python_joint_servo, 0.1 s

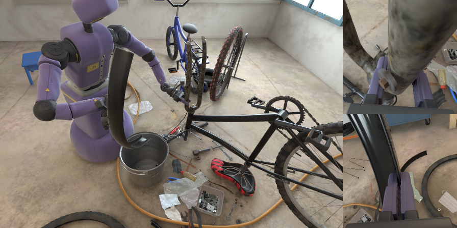R joints 78 46 -88 119 -20 -105 -70, 500 -207 598, 83 -52 -18, -55 -82 -15, 3. L joints 34 52 -58 62 -80 -35 160, 460 380 379, 92 20 -35, 23 -97 5, 30. Torso joints 6. Camera 941 -456 1158, -43 59 -68, 79 61 3
right.servo_j([1.365, 0.809, -1.533, 2.074, -0.341, -1.827, -1.216])
right.gripper.move(0.003)
left.servo_j([0.593, 0.912, -1.017, 1.081, -1.393, -0.604, 2.795])
left.gripper.move(0.030)
torso.move(0.006)

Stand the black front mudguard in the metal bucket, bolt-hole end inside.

right.servo_j([1.364, 0.808, -1.532, 2.074, -0.341, -1.826, -1.213])
right.gripper.move(0.000)
left.servo_j([0.580, 0.915, -1.024, 1.081, -1.415, -0.623, 2.808])
left.gripper.move(0.000)
